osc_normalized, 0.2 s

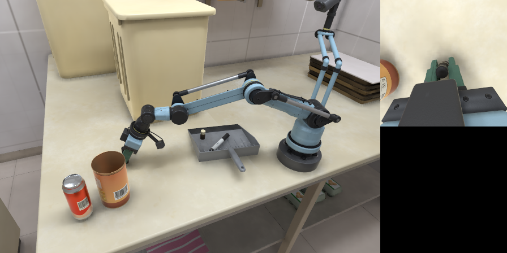R 600 291 31, 42 15 -89, 34 -94 0, 21. Camera 148 846 664, 28 -76 -58, -93 -37 4

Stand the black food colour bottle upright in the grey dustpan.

[-0.016, -0.015, 0.074, 0.000, 0.000, 0.000, 0.61]
